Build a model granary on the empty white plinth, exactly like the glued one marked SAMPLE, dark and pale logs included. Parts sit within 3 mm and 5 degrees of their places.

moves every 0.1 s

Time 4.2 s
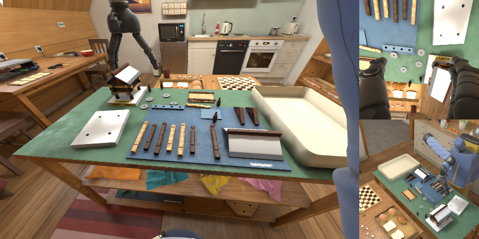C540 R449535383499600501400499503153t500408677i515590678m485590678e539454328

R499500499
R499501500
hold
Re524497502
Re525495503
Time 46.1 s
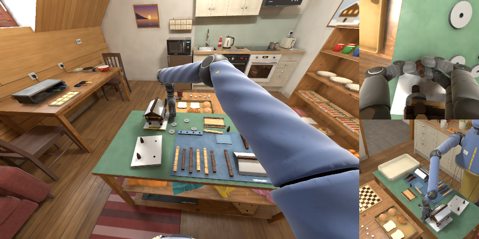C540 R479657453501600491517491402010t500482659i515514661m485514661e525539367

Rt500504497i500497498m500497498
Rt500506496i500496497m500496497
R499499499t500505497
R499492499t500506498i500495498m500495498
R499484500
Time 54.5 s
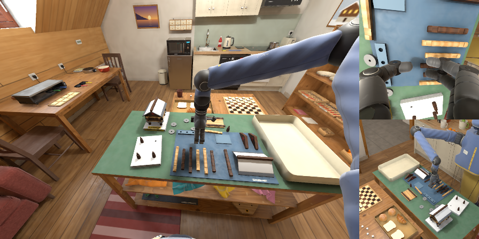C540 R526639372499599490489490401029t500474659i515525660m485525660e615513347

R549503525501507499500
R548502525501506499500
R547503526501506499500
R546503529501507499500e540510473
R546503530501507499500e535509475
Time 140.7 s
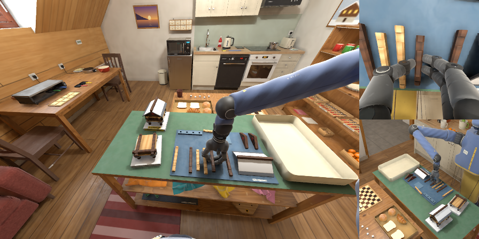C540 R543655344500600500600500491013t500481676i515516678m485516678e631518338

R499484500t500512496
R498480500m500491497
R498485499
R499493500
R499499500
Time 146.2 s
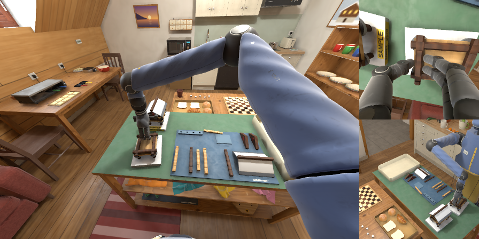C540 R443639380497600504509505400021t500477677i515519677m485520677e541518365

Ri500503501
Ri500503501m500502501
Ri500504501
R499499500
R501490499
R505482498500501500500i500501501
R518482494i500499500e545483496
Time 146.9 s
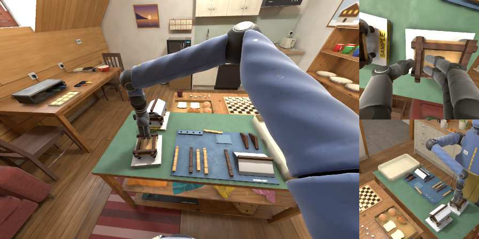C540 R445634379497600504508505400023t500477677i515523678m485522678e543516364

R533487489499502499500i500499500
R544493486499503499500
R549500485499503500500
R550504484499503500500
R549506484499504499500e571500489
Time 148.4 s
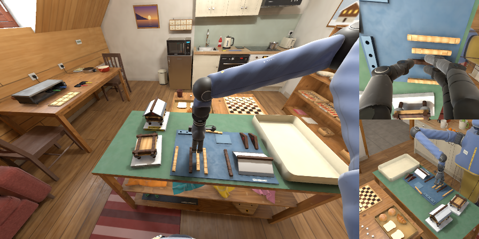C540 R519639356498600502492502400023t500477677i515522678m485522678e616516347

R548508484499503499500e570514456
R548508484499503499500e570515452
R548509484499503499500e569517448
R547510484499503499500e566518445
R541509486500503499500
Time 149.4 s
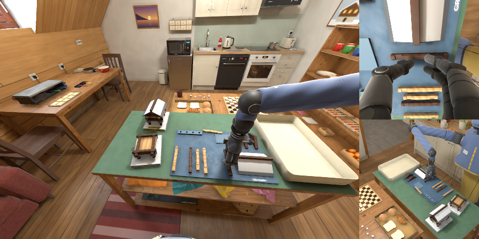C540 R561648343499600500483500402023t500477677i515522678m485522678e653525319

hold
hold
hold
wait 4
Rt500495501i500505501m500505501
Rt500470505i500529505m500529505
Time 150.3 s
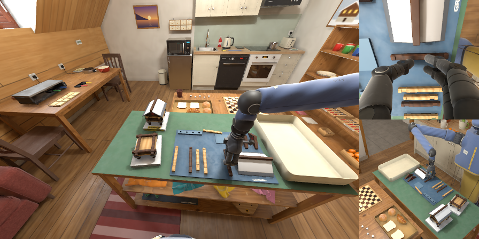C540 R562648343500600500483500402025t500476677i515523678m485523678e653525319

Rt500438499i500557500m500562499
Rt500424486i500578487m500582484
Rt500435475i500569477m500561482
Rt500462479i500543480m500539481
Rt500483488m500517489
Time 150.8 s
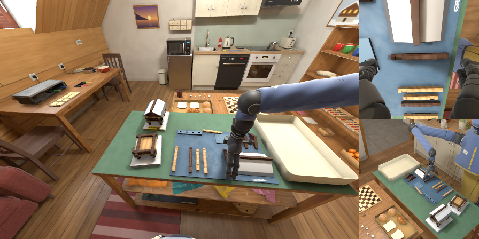C540 R562648343499600500483500402153t500391664i515608667m485606668e653525319

hold
Rt500496496
Rt500499498
R498504500t500511510i500491506m500491506
R498513499i500487508m500487508
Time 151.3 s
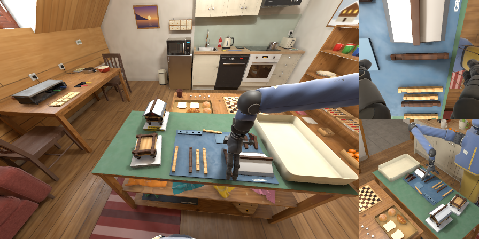C540 R562649343499600500483500402153t500384659i515617661m485617661e653526319

R499518499t500511510i500488508m500488508e519517481
R499517500t500513509i500491506m500491506
R498511500t500507505i500493505m500493505
R498505499t500506504
Ri500495503m500495503
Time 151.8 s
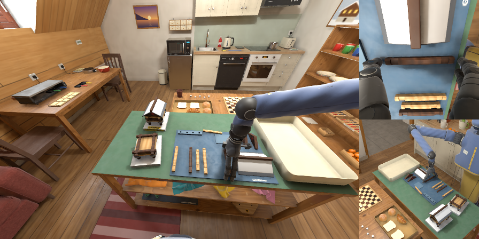C540 R562656343500600500483500401153t500399672i515601671m485601671e652530321

Rt500501500i500499500m500499500
Rt500504501i500497501m500498501
Rt500507504i500494504m500494504
Rt500509504i500491506m500491506
Rt500507503i500491505m500490505
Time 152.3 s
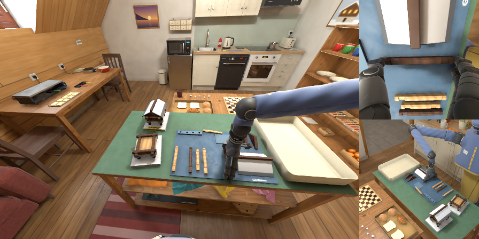C540 R562656343500600500483500402153t500408676i515594676m485593677e652530321

Rt500499499i500501500m500499500
Rt500502501i500498500m500499500
Rt500507503i500494502m500496501
Rt500513505i500489504m500490504
Rt500514505i500488505m500489504
Ri500487505
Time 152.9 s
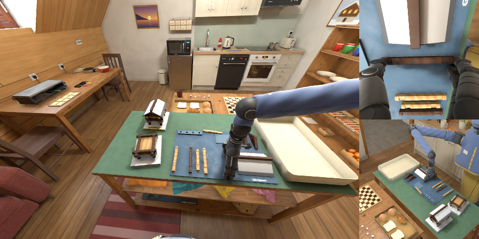C540 R562656343500600501483501402153t500411677i515593676m485586679e653529321

Ri500486506m500495502
Ri500485506m500497502
Ri500484506
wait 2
R498498499
R498491499
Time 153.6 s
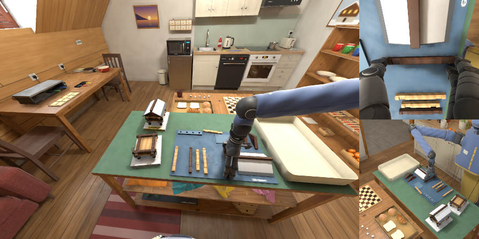C540 R562655343499600500483500402153t500411677i515594677m485583681e653529321

R498484500t500510503m500495501
R498481500
R498485499500500499500
hold
R498499500
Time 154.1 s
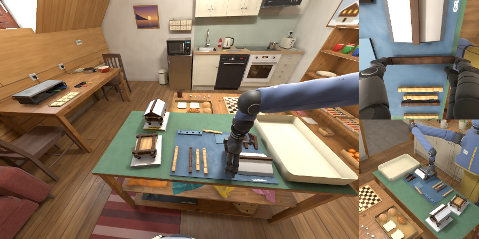C540 R562648343500600501483501402153t500411677i515594677m485579682e653525319

hold
hold
R486498501
R472495504500499500500e502502499
R459493507500498500500e490497510
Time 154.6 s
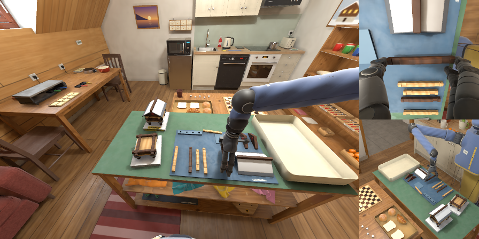C540 R554647344500600501484501401153t500411677i515594677m485579682e648524324

R453492508500498500500e485496514
R449492508500498500500e481497517
R447491509e479497517
R447491509500498500500e481497515
R446491509e480498514
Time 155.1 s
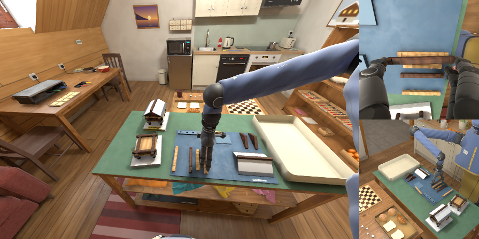C540 R527642349500600501487501401153t500411677i515594677m485579682e622517343

R447492508500498501500e480498511
R447491509501497501500
R447491509
R447491509500498500500
R447492508500498500500t500509503i500483506e480498508
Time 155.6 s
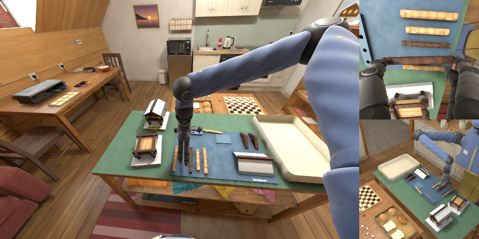C540 R499637354500600501491501400153t500411677i515594677m485579682e595514356

R447492508500498501500e480497506
R447492509501498501500e481497505
R447492509501498501500e481497504
R447491508500498501500e479494502
R448491509500498500500e475479497
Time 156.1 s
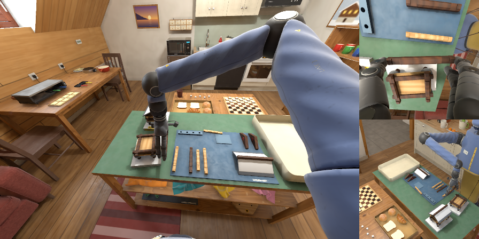C540 R470632358500600500495500400153t500411677i515594677m485579682e568510362

R447492509501498500500e474480496
R447493508501498501500e478489497
R447495508500498501500
R448497509500498501500
R451500508501498501500
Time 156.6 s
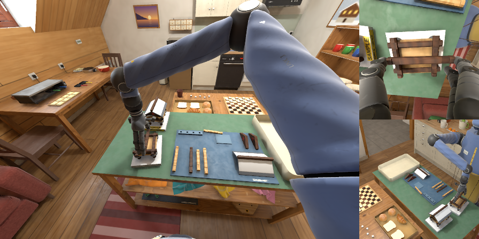C540 R443629363500600500498500400153t500411677i515594677m485579682e540505361

R458504506501498501500
R469509505i500482506
R481512503e507504502
R491509502e516500502
Re523499503
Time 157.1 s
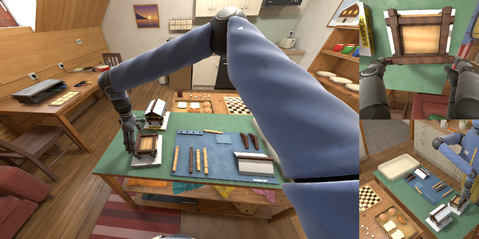C540 R431632365499600501500501400153t500411677i515593677m485579682e526508360

R499501500
hold
hold
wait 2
R500501499
hold
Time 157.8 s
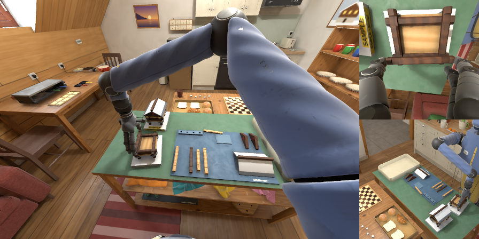C540 R431633365499600501500501400153t500411677i515593677m485579682e527509361

R499501500
hold
hold
R499503499
R499505499
R498507499
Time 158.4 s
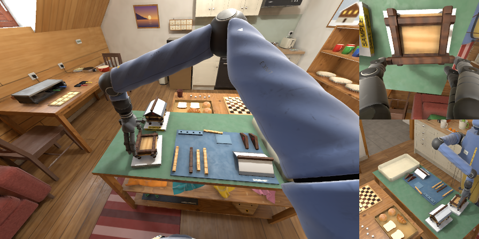C540 R431633365499600501500501400153t500411677i515593677m485579682e527509361

R498508499
R499508500
R499507500
hold
R499502500
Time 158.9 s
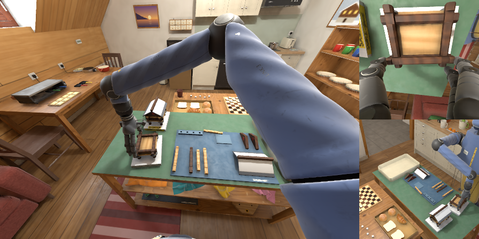C540 R431637365499600501500501400153t500411677i515593677m485579682e526512361

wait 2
Rt500507502i500486505
Rt500502501i500496502
Rt500499500i500501499m500501500
Rt500498500i500502499m500503500
Rt500497499i500503498m500504499
Rt500497498i500504497m500505498
Rt500494497i500505497m500510496
Ri500502499m500511495
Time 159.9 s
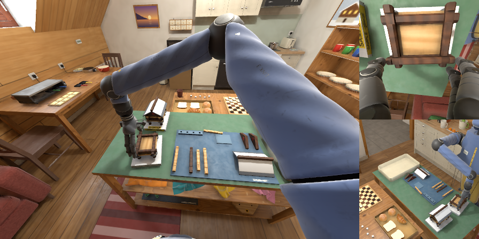C540 R431637365499600501500501400153t500405675i515598674m485586680e526512362

Ri500499501m500510495
hold
Rm500504498
hold
hold
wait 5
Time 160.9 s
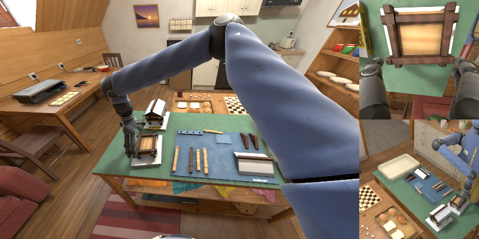C540 R431637365499600501500501400153t500401673i515597674m485596675e526512362

R499498500
R499489500
R499480499
R499475499
R499476499
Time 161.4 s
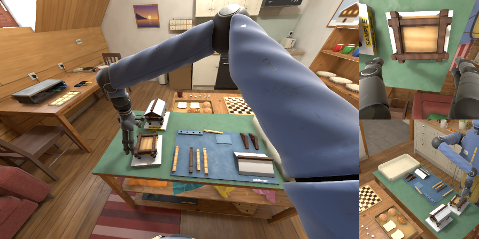C540 R431628365499600501500501400153t500401673i515597675m485596675e527507360

R498486500
R498497500
R498501500
hold
R500501499t500507503i500495502m500496502
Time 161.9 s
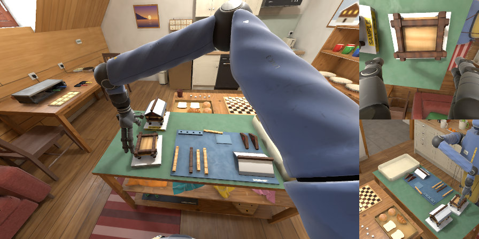C540 R431625365499600501500501400153t500402673i515597675m485596675e528505359

R507501498500504500500t500514503i500487503m500488503
R515502496500509500500i500488503
R524504494500514500500t500506501i500491502m500490502e551501506
R528505493500517500500t500496500i500487500m500487500e554501505
R531504493500518500500i500487500m500488500
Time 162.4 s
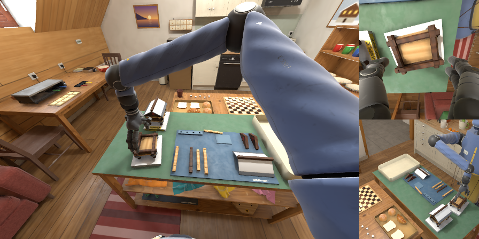C540 R443627362498600501477501403143t500412677i515578678m485577678e538506361

R532504492499519500500t500505500i500488500m500489500
R532504493499519499500t500512500i500488500m500488500
R532505493499519499500t500513500i500487500m500488500
R531505492499519499500t500511500i500488500m500488500e556498497
R531505492500519499500t500510500i500487500m500488500e551484491
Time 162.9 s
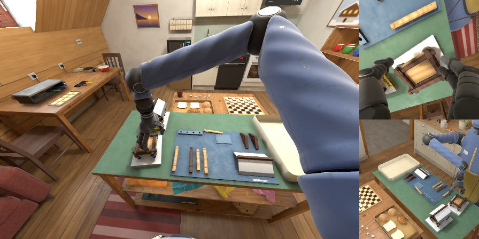C540 R460629358499600501444500417110t500427677i515559678m485560678e555508362

R532504492500519499500t500509500i500487500m500488500e553486490
R532503492499519500500t500510499i500488500m500488500e558497492
R532505492499519500500t500511500i500488500m500488500
R533505492499519500500t500511500i500488500m500488500
R532506492499519499500t500511500i500488500m500488500
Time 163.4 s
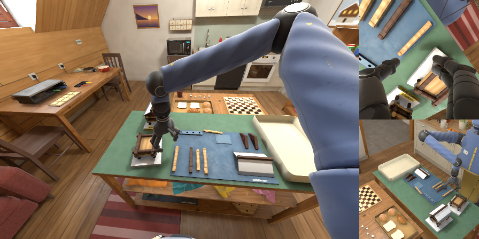C540 R478631354498600501418499442076t500442677i515540678m485541678e571506360

R532506493500519499500t500511500i500488500m500488500
R532507492500519499500t500511500i500488500m500488500e558506487
R531507492500519499500t500512500i500488500m500488500
R531509492500519499500t500512500i500495500m500490500
R531511493499519500500t500512500i500495500m500495500
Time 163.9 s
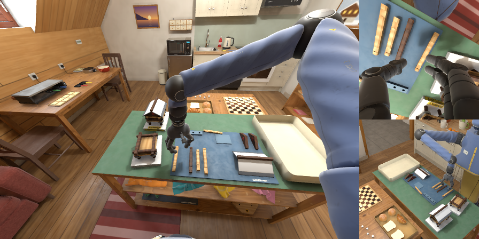C540 R494634351499600501404500472045t500458677i515526678m485526678e588510357

R530514493499519500500t500512500i500496500m500496500
R528516493500519499500t500512500e554515484
R523518493500517499500t500501500i500499500e548514484
R517518495500514499500t500507498i500493498m500493498
R512520496500510499500t500504500i500499500m500500499
